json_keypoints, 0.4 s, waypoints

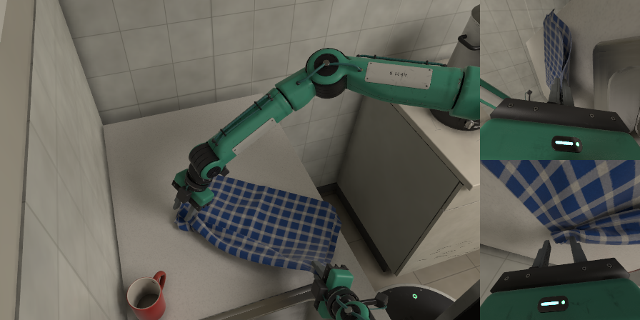R 794 -463 46, 39 0 -92, -47 86 -20, 40. L 520 -171 91, -6 -86 -51, 37 45 -81, 3. Camera 835 175 973, -21 -63 -75, -95 31 1
{"right": {"points": [747.8, -462.9, 156.6, 808.2, -489.1, 51.9, 780.3, -437.8, 40.0]}, "left": {"points": [527.0, -67.9, 152.4, 524.2, -165.7, 82.0, 515.6, -176.1, 100.7]}}

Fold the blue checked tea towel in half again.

{"right": {"points": [745.7, -463.6, 161.4, 806.4, -490.0, 56.9, 778.2, -438.1, 44.7]}, "left": {"points": [527.1, -67.7, 152.4, 524.6, -165.2, 81.3, 515.3, -176.5, 101.5]}}
